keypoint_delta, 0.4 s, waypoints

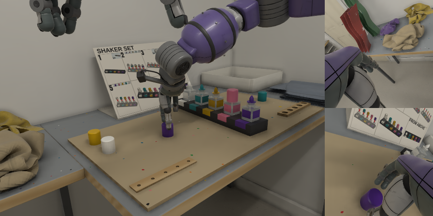R 2 264 706, 0 100 0, -7 0 100, 48, tips 15 15 124, 24 79 125, 6 78 125, -10 40 66. L -43 -13 259, 0 100 0, 98 0 -20, 96, tips 15 12 123, 21 -106 124, 4 -106 125, -13 -107 122. Base. Camera 318, -2 30 95, 100 5 0

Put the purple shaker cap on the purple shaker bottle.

R500513498498500525502500476t500513500i500486500m500486500r500500499 L500500500 B500500500
